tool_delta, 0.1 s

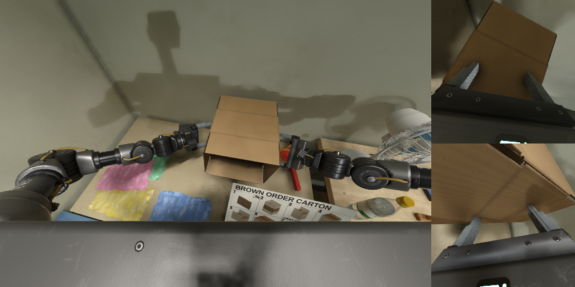R 258 526 336, -61 48 64, 17 -71 69, 100. L -31 531 411, 88 17 44, 8 -97 23, 100. Base. Head 0 56. Camera 784, 0 83 56, 100 0 0

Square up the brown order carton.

R505501504499502501499 L494502505499498499501 B500500506 E501500
